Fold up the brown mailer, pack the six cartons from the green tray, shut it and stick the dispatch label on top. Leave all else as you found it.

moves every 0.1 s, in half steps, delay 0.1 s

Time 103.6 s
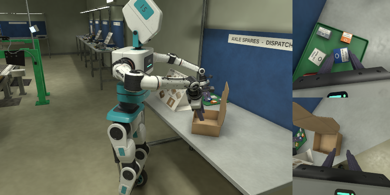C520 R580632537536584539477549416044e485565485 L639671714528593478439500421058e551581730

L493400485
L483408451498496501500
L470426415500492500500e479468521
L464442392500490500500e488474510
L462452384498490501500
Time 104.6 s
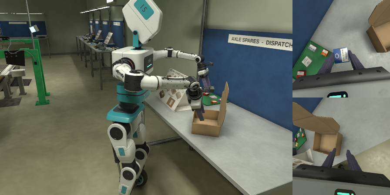C520 R580632537536584539477549416044e485565485 L625636671532593483450501413058e548569734

L455504382499488503500e550496445
L455516380498488501500e554504439
L454520378498490501500e555504427
L450520379498490501500e557502413
L451518381498490501500
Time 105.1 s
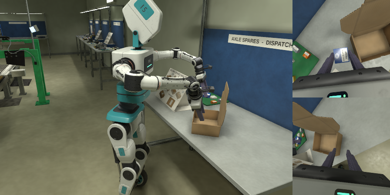C520 R580632537536584539477549416044e485566485 L613637638533593486460500408058e563568717

L449518384500490500500
L448516386500488500500
L448516386498488501500
L452522391497490499500e518512390
L471546419497494499500
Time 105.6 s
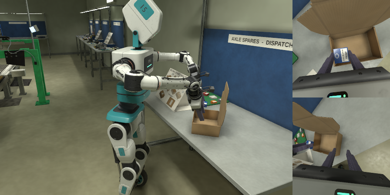C520 R580632537536584539477549416044e485565485 L599642606534593490471500404058e575572688

L490572453
L502586479498498501500
L506586494
L508578500e494536487
L509564501500502500500
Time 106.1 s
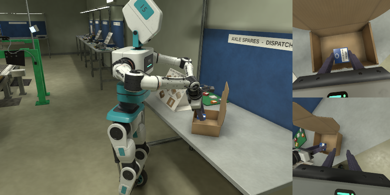C520 R580632537536584539477549416044e485565485 L595659593535593491475500403058e575582673

L507542502
L501526502500500500514
L500512500500500500506
hold
hold
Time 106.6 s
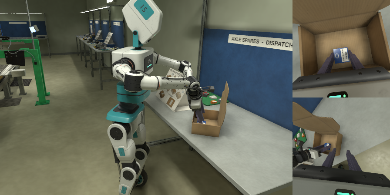C520 R580632537536584539477549416044e485566485 L596672593535593491474500403058e573587671

L498494501500500500496
L498472501
L496442501
L494410502e510450512
L494394508e510440518
